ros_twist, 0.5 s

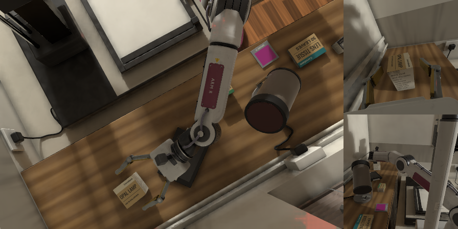R 732 578 1066, 92 14 -37, 15 -99 0, 116. Camera 582 522 1975, -6 -9 -99, -87 49 1

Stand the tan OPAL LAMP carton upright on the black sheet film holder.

twist: {linear: {x: 0.008, y: 0.000, z: -0.017}, angular: {x: 0.00, y: -0.02, z: 0.00}}
gripper: {position: 0.116}
